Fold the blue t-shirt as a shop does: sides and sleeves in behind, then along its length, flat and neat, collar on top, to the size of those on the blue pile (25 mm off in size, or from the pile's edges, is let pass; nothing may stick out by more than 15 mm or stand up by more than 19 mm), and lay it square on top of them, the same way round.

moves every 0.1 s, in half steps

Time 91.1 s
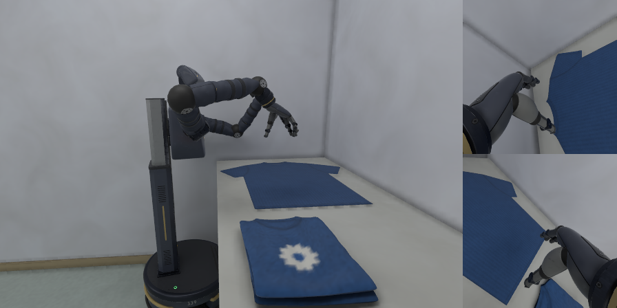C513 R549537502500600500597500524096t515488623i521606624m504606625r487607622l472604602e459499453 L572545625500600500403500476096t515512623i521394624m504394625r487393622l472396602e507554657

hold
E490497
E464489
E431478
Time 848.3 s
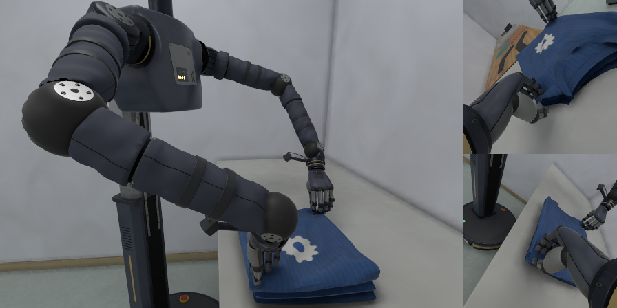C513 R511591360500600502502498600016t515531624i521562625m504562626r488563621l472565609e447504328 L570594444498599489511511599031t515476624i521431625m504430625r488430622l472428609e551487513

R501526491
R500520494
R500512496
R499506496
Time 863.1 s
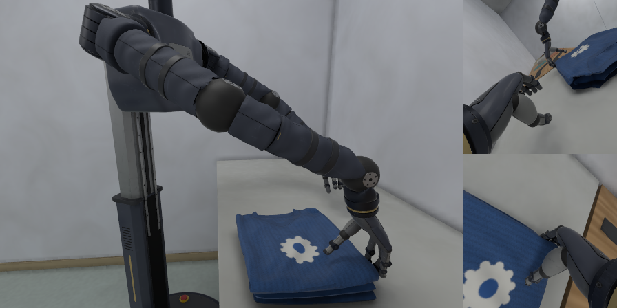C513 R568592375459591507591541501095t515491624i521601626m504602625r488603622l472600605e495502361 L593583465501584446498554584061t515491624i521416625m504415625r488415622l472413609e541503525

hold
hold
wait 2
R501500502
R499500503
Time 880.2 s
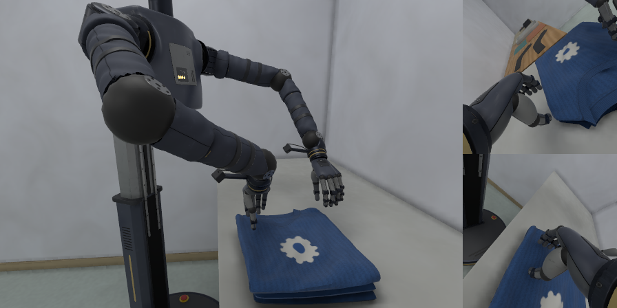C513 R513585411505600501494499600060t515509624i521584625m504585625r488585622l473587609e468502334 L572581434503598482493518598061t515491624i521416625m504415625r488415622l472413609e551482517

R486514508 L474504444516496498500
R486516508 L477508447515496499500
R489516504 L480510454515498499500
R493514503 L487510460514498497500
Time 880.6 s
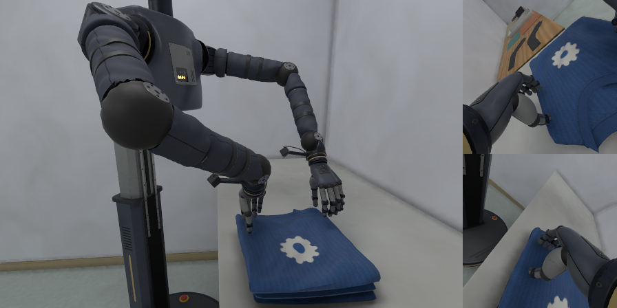C513 R510589413505600501494499600060t515509624i521584625m504585625r488585622l473587609e467504335 L567583422504600495491505599061t515491624i521416625m504415625r488415622l472413609e554477501

R496514501 L489512466512498498500
R496514501 L492520473508500499500
R498514501 L495528481
R501512502 L496534489
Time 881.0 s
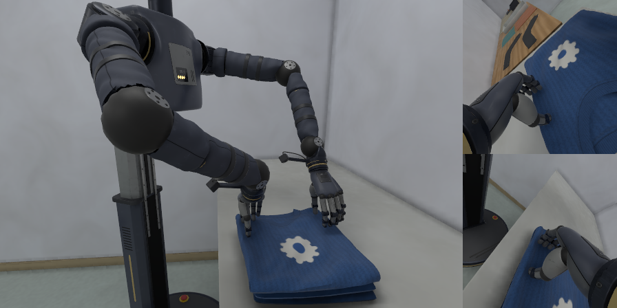C513 R509592413505600501494499600060t515509624i521584625m504585625r488585622l473587609e466506336 L565588417505600500491500600061t515491624i521416625m504415625r488415622l472413609e553477490

R501512502 L498532494
R498510501 L499528498
R498510501 L500524500
L498514501
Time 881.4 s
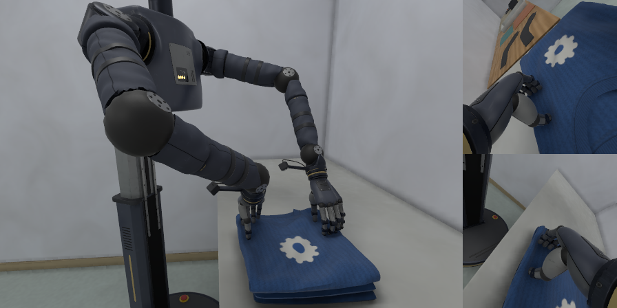C513 R509594413505600501494499600060t515509624i521584625m504585625r488585622l473587609e466507337 L565594416505600500491501600061t515491624i521416625m504415625r488415622l472413609e551484489

hold
L501502502
Rm499500500
hold
Lm500500501
R499502498i501501500 L500502500
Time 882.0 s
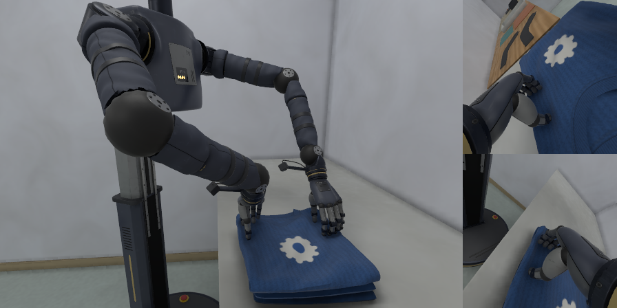C513 R509594413505600501494499600061t515509624i521584625m504585625r488585622l473587609e466507337 L565594416505600500491501600061t515491624i521416625m504415625r488415622l472413609e551484489

R502504499
hold
R503502501 L502502499
R504502500t500500501 Li500499501
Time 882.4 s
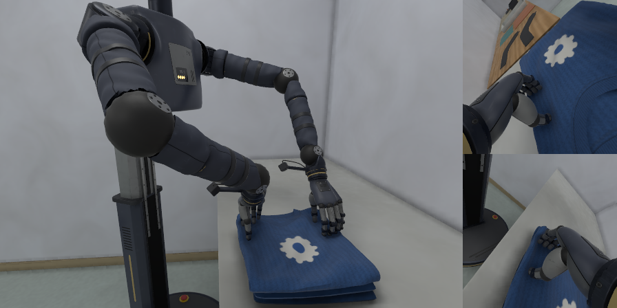C513 R509594413505600501494499600061t515509624i521584625m504585625r488585622l473587609e466507337 L565594416505600500491501600061t515491624i521416625m504416626r488415622l472413609e551484489

R506502500m501499500 Lt500499501
R506502500 L504502500
R509502501
R511502500t499501500i499498500r500495500l500495500 L504504500t500498500m500501500r500505500l500505500
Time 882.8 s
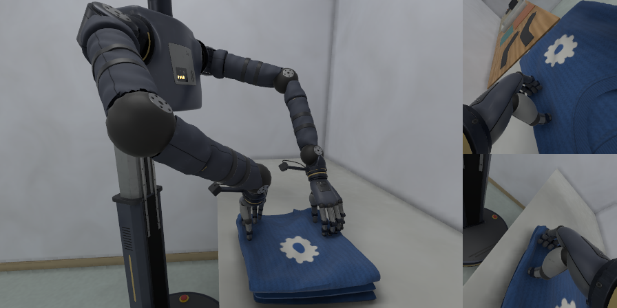C513 R510594413505600501494499600060t516509625i522585625m505584625r488585622l473587610e467507338 L566594416505600500491501600060t515491625i521416626m504416626r488415622l472413609e551484489

R511502500t499508499i499495500m499497500r500494500l500494500 L506504500t500491499i500502499m500503499
R511502500t500515498i499492499m499496499 Lt501483498i500507499m500505499
R511502500t499515498i500492499m500495499r500496500l500497500 L506502500t501480497i499510499m500507499r500503500l500502500
Rt499509499i500494500m500494500r500494500l500495500 Lt500488498m500507499r500505500l500505500
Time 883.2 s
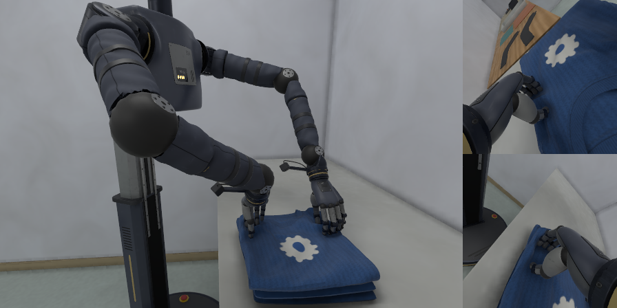C513 R512594413505600501494499600042t516521624i521576625m504580624r488579622l473580610e468508338 L566594416505600500491501600037t516474623i521423625m504421625r488421622l472419609e551484488

Rt499503500i500496500m500494500r500493500l500493500 Lt500497500m500507500r500508500l500507500
R503500501t499500500r500493500l500494500 Lt499502501i500503500r500508500l500507500
Ri500498500m500496500r500495500l500495500 Lt499503501m500503501r500506500l500505500
Rt499499500r500496500 Lm500502500r500504500l500504500
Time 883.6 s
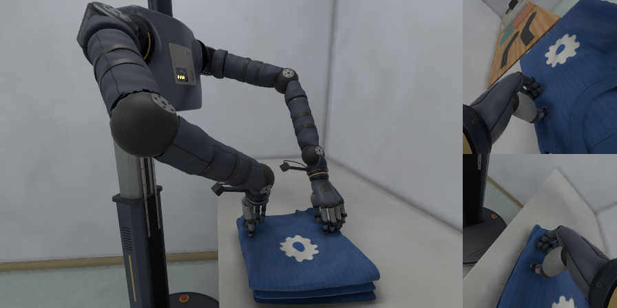C513 R512594413505600501494499600038t516521624i521573625m504575625r488571622l473572610e468508338 L567594416505600500491501600033t515474624i520425625m504427625r488430622l472427609e551484488

Rl500498500 Lm500502500r500503500l500503500
Rr500498500l500498500 Li500502500m500502500
hold
Rm500499500 Lt500502500r500501500l501501500
Rt499497501i500502501m500501501r500503500l500503500 L501502502t500504501i500499500m500498500r500497500l500498501
R503502501t499492501i500508501m500507501r500511500l500510501 Lt500511501i501493500m500492500r500489500l501492501
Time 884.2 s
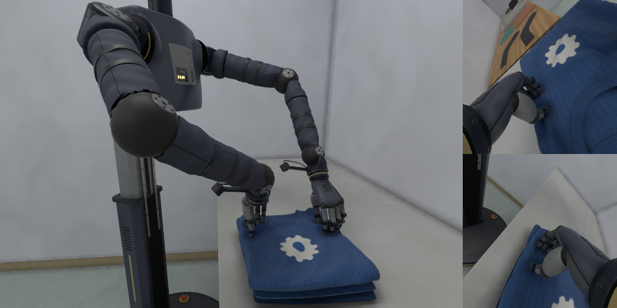C513 R512594413505600501494499600040t516519624i521574626m504575625r488571622l473572610e468508338 L567594416505600500491501600036t515477624i521425625m504427625r488430622l472428610e551484488

Rt499487500i500513500m500512500r500516500l500517500 Lt500516501i500489500m500487500r500487500l500484500
Rt499487500i500512500m500512500r500513500l501512500 Lt500515500i500489500m500488500r500487500l501488500
Rt499489499i501509499m500510499r500509499 Lt500513500i500491500m500490500r500490500
Rt499491500i501506500m500507500l500503499 Lt500509499i500494500m500493500l500496499
